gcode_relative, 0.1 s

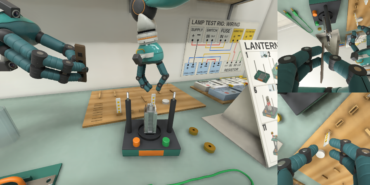R 543 -178 933, 0 -17 -98, 71 70 -12, 19, tips 0 -19 145, 12 18 146, -12 17 146. L 430 28 1035, -17 -82 -54, 93 -31 18, 0, tips 0 6 145, 12 -10 146, -12 -9 146. Base. Head -16 24. Camera 197 -25 1077, 88 -25 -41, -27 -96 0

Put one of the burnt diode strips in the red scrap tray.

T1 G91 G1 X0.0 Y0.0 Z0.0 A0.0 B0.0 C0.0 S19.4
T2 G91 G1 X-0.6 Y9.3 Z-4.4 A1.1 B-1.6 C-0.6 S0.0
